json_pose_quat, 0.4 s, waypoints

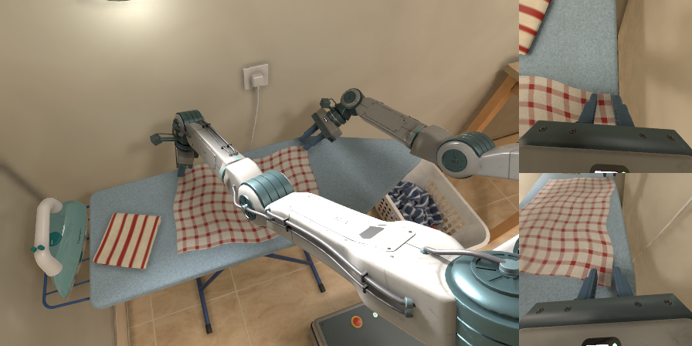R 711 136 906, -2 77 -64, 100 2 0, 28. L 742 569 906, 3 34 -94, 99 -11 0, 28. Camera 98 486 1714, 55 -16 -82, -31 -95 -2
{"right": {"position": [0.711, 0.136, 0.906], "rotation": [0.303, -0.633, -0.648, -0.294], "gripper": 0.028}, "left": {"position": [0.742, 0.569, 0.906], "rotation": [0.118, -0.733, -0.657, -0.129], "gripper": 0.028}}

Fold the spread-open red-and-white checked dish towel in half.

{"right": {"position": [0.711, 0.136, 0.895]}, "left": {"position": [0.745, 0.570, 0.893]}}
